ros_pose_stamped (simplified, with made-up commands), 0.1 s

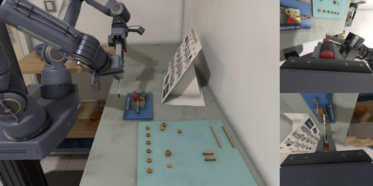R 389 -34 1035, 29 68 -68, -96 20 -21, 10. L 390 14 1072, -1 -71 -70, 0 -70 71, 29. Base. Camera 498 -761 1350, -4 88 -47, 100 2 -4
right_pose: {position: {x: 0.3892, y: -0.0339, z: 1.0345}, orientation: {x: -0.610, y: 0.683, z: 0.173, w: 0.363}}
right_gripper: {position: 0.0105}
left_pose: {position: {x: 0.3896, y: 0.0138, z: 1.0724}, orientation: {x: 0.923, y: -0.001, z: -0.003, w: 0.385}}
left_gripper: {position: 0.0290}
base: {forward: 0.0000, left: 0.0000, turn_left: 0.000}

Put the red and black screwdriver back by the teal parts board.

right_pose: {position: {x: 0.3892, y: -0.0339, z: 1.0345}, orientation: {x: -0.609, y: 0.683, z: 0.172, w: 0.364}}
right_gripper: {position: 0.0000}
left_pose: {position: {x: 0.3895, y: 0.0138, z: 1.0722}, orientation: {x: 0.923, y: -0.001, z: -0.003, w: 0.386}}
left_gripper: {position: 0.0014}
